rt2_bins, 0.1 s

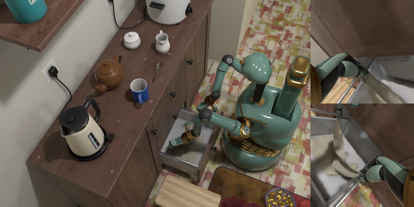R 340 43 287, -20 6 -98, 95 24 -18, 0, tips 12 34 106, 17 41 105, 2 39 106. L 450 318 277, 42 5 -91, -55 -78 -29, 0, tips 11 -36 106, 19 -39 104, 3 -42 107. Camera 16 1059 2068, 30 -46 -84, -90 -42 -10

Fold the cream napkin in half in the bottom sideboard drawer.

0 128 128 128 128 128 128 255 128 128 128 128 128 128 128 128 128 128 128 128 128 128 128 255 128 128 128 128 128 128 128 128 128
